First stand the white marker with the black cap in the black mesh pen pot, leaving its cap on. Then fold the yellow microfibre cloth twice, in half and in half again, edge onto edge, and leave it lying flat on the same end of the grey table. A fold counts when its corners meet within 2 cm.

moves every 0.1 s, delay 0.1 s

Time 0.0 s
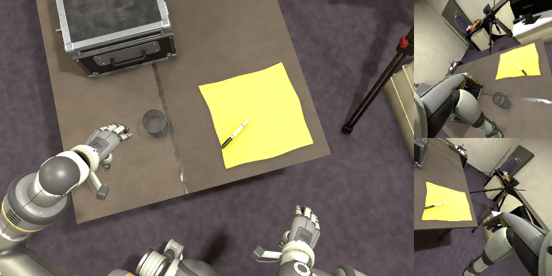C578 R550711242500600500550500587081t513490603i518589604m503589605r489590602l476588586e611669187 L445704288500600500450500413081t513510603i518411604m503411605r489410602l476412586e381704228

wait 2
Li501500500r500509501l500502501
Lm501500500r500536496l502520506
Li502500500m502500500r502554473l505545497
Lr502545457l506552473
Lr502521459l504534460
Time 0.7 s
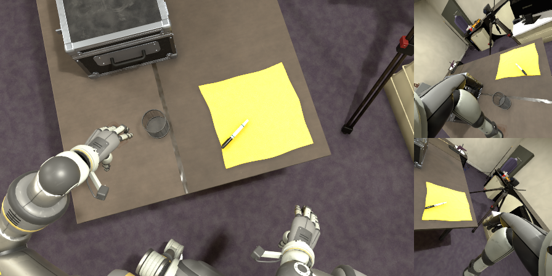C578 R550711242500600500550500587081t513490603i518589604m503589605r489590602l476588586e611669187 L445704288500600500450500413081t513510603i519411604m504411605r489445597l478433591e381704228

hold
Ll500500487
Li500502501r500500497l500499495
R508500500 L506506504500497499500t500497501i500503501m500503500r500500499
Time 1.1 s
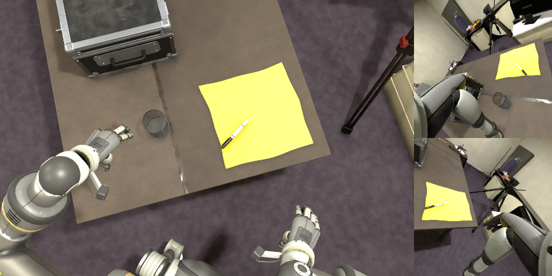C578 R550711242500600500550500587081t513490603i518589604m503589605r489590602l476588586e611669187 L445704288500600500450500413081t513511603i520411604m505411605r491466557l482468552e381704228

R521500499 L516515510500492498500t500492502i500506502m500504501r500500499
R536500498 L525523516500487498500t500499500i500502500m500501500
R545500498 L532528520501484497500t500498501i500504500m500503500
R549500498 L534532521501483497500t500497500i500506500m500506500
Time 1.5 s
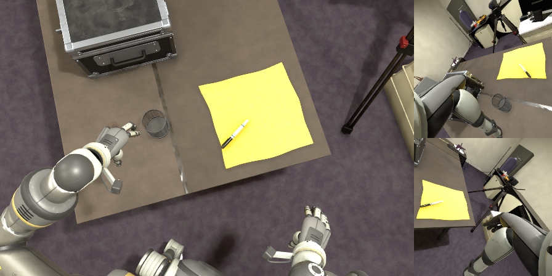C578 R558711241500600500550500587081t513490603i518589604m503589605r489590602l476588586e614668177 L451710292502600500459501409078t513505605i520415606m505413606r491466555l482467550e381702232

R551500497 L534533519501482496500t500493500i500507499m500509500e518504530
R551500497 L533533518501482496500t500491500m500511500e530524526
R550500498 L534533516501482496500t500490500m500511500e539537520
R550500498 L533533514501482496500t500490500i500502499m500511500e543539514
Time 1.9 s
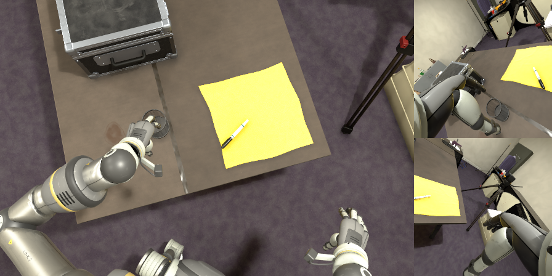C578 R580712240500600499550500587081t513490603i518589604m503589605r489590602l476588586e618667157 L465723300507600502484503401064t513500605i519425607m505422606r491466555l482467550e389704244

R550500497 L533533511501482496500t500489500i500506500m500510500
R550500497 L533533509501482497500t500490500i500510500m500505500
R549500498 L532533508501482497500t500496500i500510500m500505500
R542500498 L531533506501482496500t500497500i500504500
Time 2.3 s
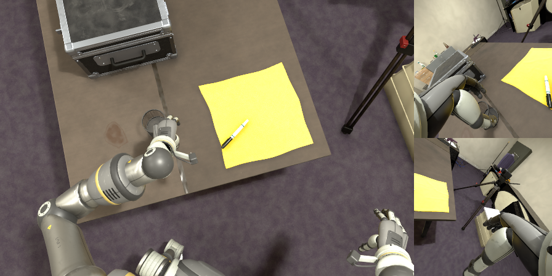C578 R598711239500600500550500587081t513490603i518589604m503589605r489590602l476588586e617666144 L477736305511599505508504400046t513490605i519429606m505433606r491467555l482467550e407720248

R531500498 L530533504501483496500t500498500i500503500
R518500499 L528533502501483497500t500492499i500504499m500504499
L528533500501482497500t500499500i500502500m500501500
R501500500 L528533498501482496500e539515491
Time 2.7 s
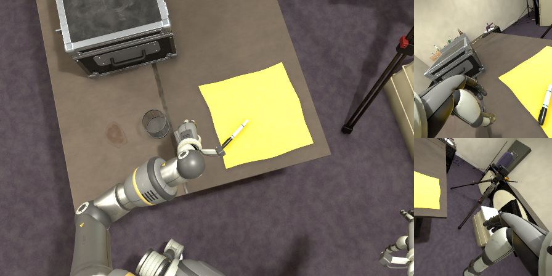C578 R615711239500600500550500587081t513490603i518589604m503589605r489590602l476588586e616666140 L492751308514599510537504407034t513484605i519437605m505437605r491467555l482467550e426731246

L528532496501482496500t500502500e538512491
L526532494501482496500t500501500m500499500
L526533492500483497500
L522528494500485497500
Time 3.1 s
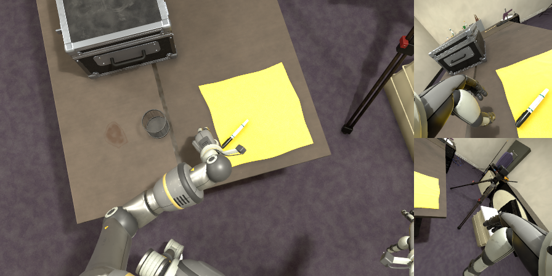C578 R615711239500600500550500587081t513490603i518589604m503589605r489590602l476588586e616666140 L504765306516598515560502420033t513484604i520438606m505438606r491466555l482467550e442737242

L517520495501489498500
L509512497501493499500
L504505498
hold
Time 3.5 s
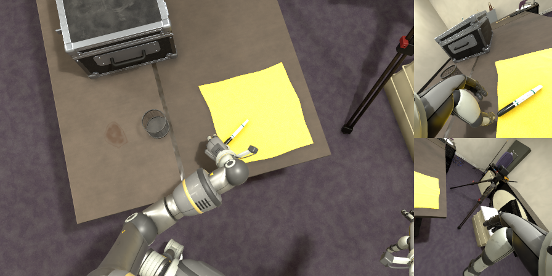C578 R615711239500600500550500587081t513490603i518589604m503589605r489590602l476588586e616666140 L511774304516597518573501432034t513484604i520438606m505437605r491466555l482467550e453739238

hold
L500502501
L504512505
L509523510
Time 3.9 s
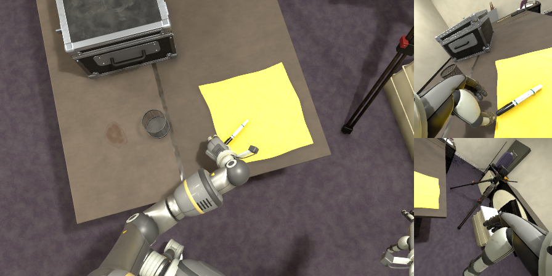C578 R615711239500600500550500587081t513490603i518589604m503589605r489590602l476588586e616666140 L511775304516597518573501432034t513484604i520438606m505437605r491466555l482467550e454739238

L510528511
L508526509e511497505
L505520505
L503514503500500499500
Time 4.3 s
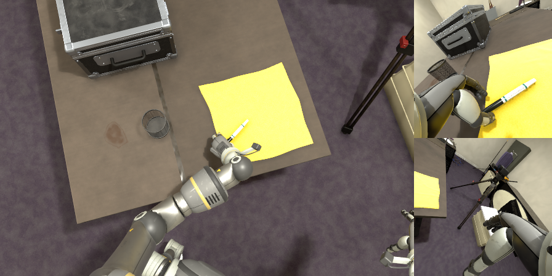C578 R615711239500600500550500587081t513490603i518589604m503589605r489590602l476588586e616666140 L515787308516597518573501432034t513484604i520438606m505437605r491466555l482467550e459738239

L501512501
L500511500
L500507500
hold
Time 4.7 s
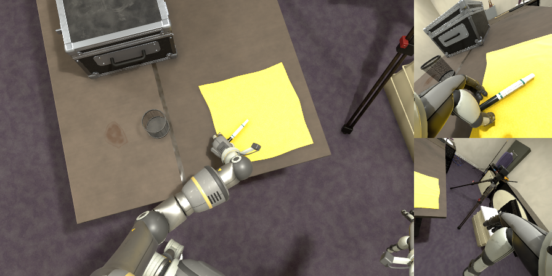C578 R615711239500600500550500587081t513490603i518589604m503589605r489590602l476588586e616666140 L516791309517597518573500432033t513484604i520438606m505438605r491466555l482467550e461738239

hold
L500501499t500498500i500503500m500501501
L500499499t500495500i500506500m500504501
hold
Lt500495500i500506500m500506500
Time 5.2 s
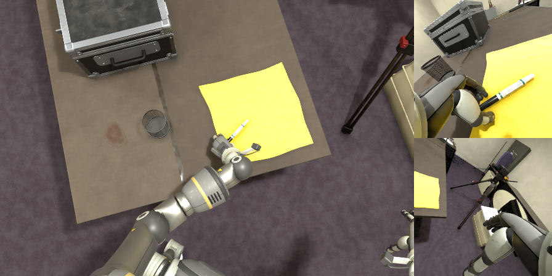C578 R615712239500600500550500587081t513490603i518589604m503589605r489590602l476588586e616666140 L516791309517597518573500432030t513482604i520440606m505438606r491466555l482467550e461738239

Lt500496500i500506500m500506500
Lt500496500i500506500m500506500
Lt500496500i500506500m500506500
Lt500496500i500506500m500506500
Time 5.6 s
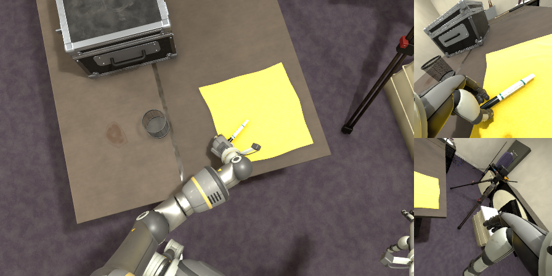C578 R615711239500600500550500587081t513490603i518589604m503589605r489590602l476588586e616666140 L516791309517597518573500432018t513477604i520448606m505445606r491466555l482467550e461738239

Lt500496500i500507500m500506500
Lt499500500i500504500m500506500
Li500501499m500506499
Lm500507499
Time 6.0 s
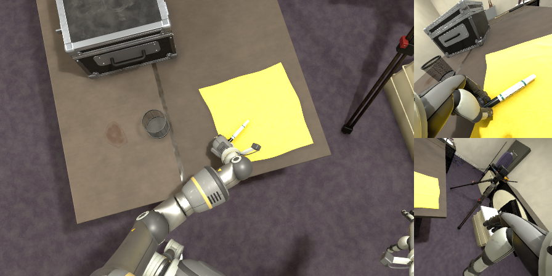C578 R615711239500600500550500587081t513490603i518589604m503589605r489590602l476588586e616666140 L516791309517597518573500432011t513475605i520453606m506451606r491466555l482467550e461738239

Lt500494499i500505499m500503499
Lt501488497i499508498m499504497r500500499l501500499
Lt501483495i498510497m499506496r500500497l501500498
Lt502482494i497510496m499507496
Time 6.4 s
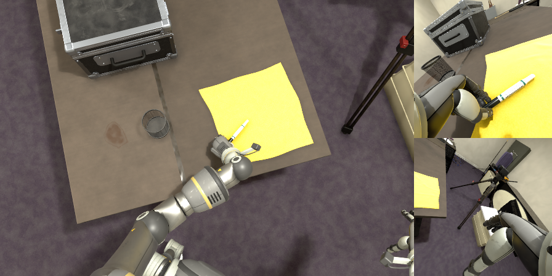C578 R615711239500600500550500587081t513490603i518589604m503589605r489590602l476588586e616666140 L516791309517597518573500432007t513475605i520455606m505454605r491467555l482467549e461738239

Ll501500498
Lr500500498l501500498
L500493500t502484495r500500498
L500478501r500500498l500500498
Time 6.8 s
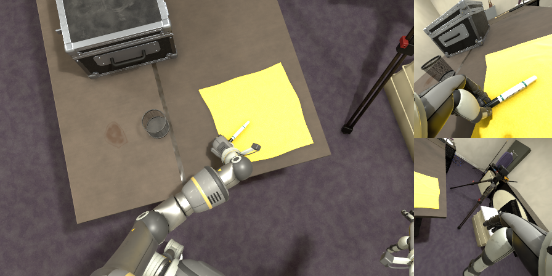C578 R615711239500600500550500587081t513490603i518589604m503589605r489590602l476588586e616666140 L516790309517597518573500432006t512473604i519455606m505454605r492467552l483467547e461738239

L497466502500502502500
L492461503499505506500r500500498l500500498e489495511
L487465504499508510500e486493514
L484470506499511512500
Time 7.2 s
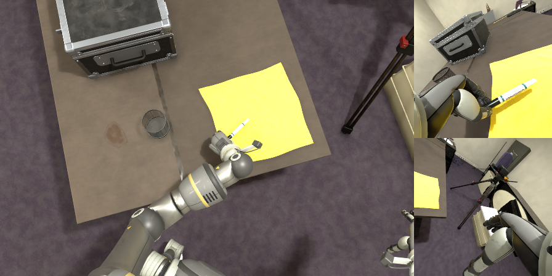C578 R615711239500600500550500587081t513490603i518589604m503589605r489590602l476588586e616666140 L513776310512598517570503429006t512473604i519456606m505454605r492467550l482467545e458738241

L482475506498512513500
L481475507498512513500r500499499l500499499
L481476506498512514500
L481476506498512514500
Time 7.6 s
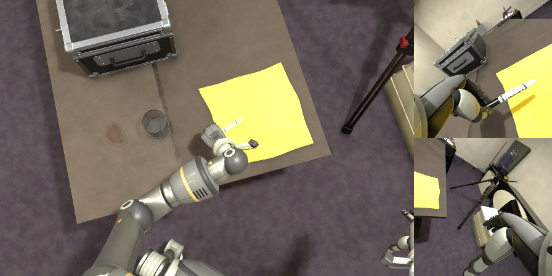C578 R615711239500600500550500587081t513490603i518589604m503589605r489590602l476588586e616666140 L505765312496599514555514417006t512473604i519456606m505454605r492466549l482466544e451734247

L481476506498512514500
L481476506498513513500r500499499l500499499
L481476506498513513500e479486516
L481476506498512514500e479485516
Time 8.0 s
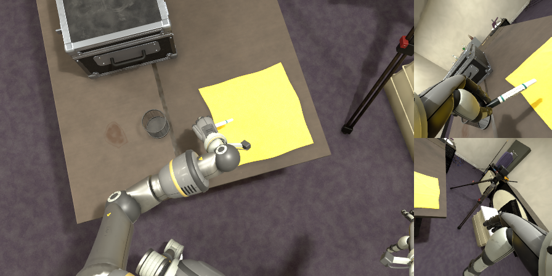C578 R615711239500600500550500587081t513490603i518589604m503589605r489590602l476588586e616666140 L496755314479597513535520408006t512473604i519456606m505454605r492466548l482465543e443730253

L481476506499512514500e480485514
L482477505498512513500r499499500e480485512
L481479505498512513500
L480481506498512513500
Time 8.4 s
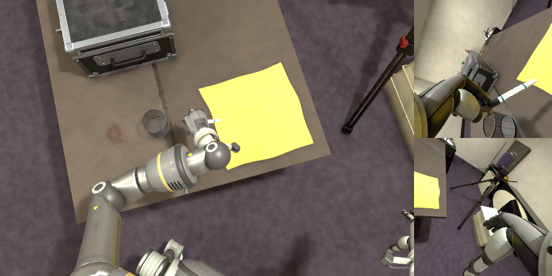C578 R615711239500600500550500587081t513490603i518589604m503589605r489590602l476588586e616666140 L488745317463591516513523404006t512473604i519456606m505454605r492465547l482465543e434724259

L479483506498512514500
L478486506498513514500
L477489506498513513500
L476492506498512513500
